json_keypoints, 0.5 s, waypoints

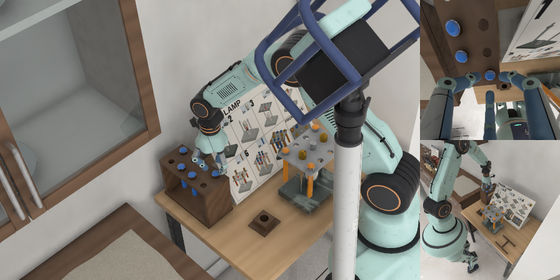R 476 190 968, 0 0 -100, -50 -87 0, 39, tips 0 -27 147, 24 13 147, -24 14 147. Base. Camera -539 819 2231, 61 -38 -70, -59 -80 -9
{"arm": {"points": [475.8, 190.0, 1088.3, 490.7, 215.7, 968.4, 461.4, 164.9, 968.2], "thumb": [0.0, -27.1, 146.9], "index": [23.5, 13.4, 146.9], "middle": [-24.0, 13.8, 147.0]}, "base": [0.0, 0.0, 0.000]}

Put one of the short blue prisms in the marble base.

{"arm": {"points": [474.9, 190.1, 1057.8, 489.9, 215.8, 937.9, 460.5, 164.8, 937.7], "index": [23.2, 13.5, 146.2], "middle": [-23.8, 13.8, 147.0]}, "base": [-0.1, 0.0, 0.000]}
